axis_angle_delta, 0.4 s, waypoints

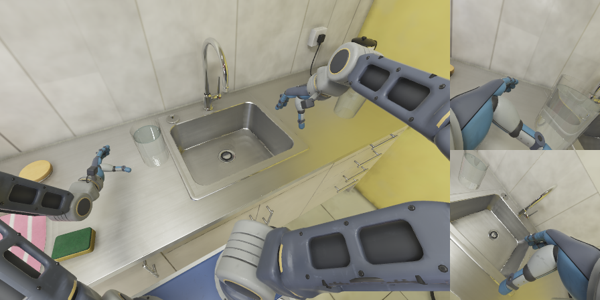R 456 -421 261, 0 0 -100, 100 0 0, 81, tips 13 -10 103, 18 89 104, 3 90 105, -11 90 102. L 690 72 97, 33 -88 -34, -94 -35 -2, 81, tips 13 31 89, 18 -110 90, 3 -111 91, -11 -111 88. Camera 131 -37 633, 59 -31 -75, -47 -88 0

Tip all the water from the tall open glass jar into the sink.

right rotation: -0.45 -0.82 -0.36 0.1
left position: -1.0 -0.8 0.8; rotation: -0.95 -0.23 -0.19 7.7; thumb: 0.0 0.0 0.0; index: 0.0 0.0 0.0; middle: 0.0 0.0 0.0; ring: 0.0 0.1 0.0
